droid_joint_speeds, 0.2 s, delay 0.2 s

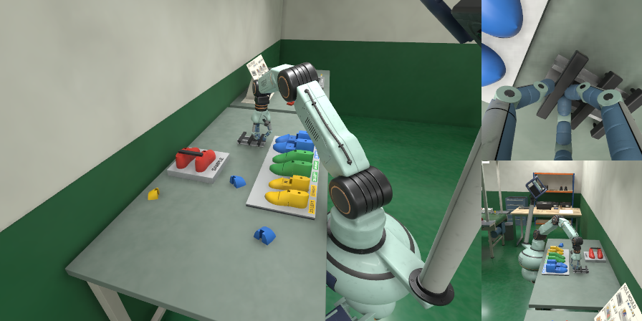R joints 89 46 68 13 66 -60, 2 -627 35, 0 0 -100, 82 -57 0, 11, tips 0 -18 147, 7 9 144, -8 9 143. Torso joints 120. Base. Camera 425 396 598, -25 -81 -54, -95 30 -1

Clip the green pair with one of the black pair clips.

[0.04, -0.14, -0.03, -0.02, 0.17, 0.00, 1.00, 0.000, 0.000, 0.000, 0.000, 0.000, 0.000, 0.000, 0.000, 0.000, 0.000, 0.000, 0.000, 0.00]
